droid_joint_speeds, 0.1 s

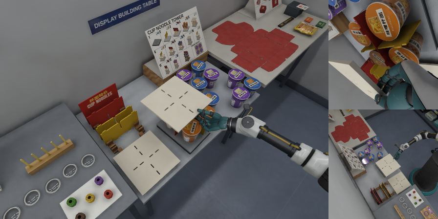R joints -9 50 93 107 -23 111, 503 -408 253, 85 42 31, 32 5 -95, 5, tips 16 35 124, 24 56 125, 6 54 125, -10 40 64, -21 38 55. Torso joints 430. Base. Camera 217 54 975, 45 -40 -80, -67 -74 0

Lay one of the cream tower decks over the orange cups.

[-0.01, -0.01, 0.04, -0.07, 0.02, 0.06, 1.00, 0.000, 0.000, 0.000, 0.000, 0.000, 0.000, 0.000, 0.000, 0.000, 0.000, 0.000, 0.000, 0.000, 0.000, 0.000, 0.000, -0.068, -0.136, 0.00]
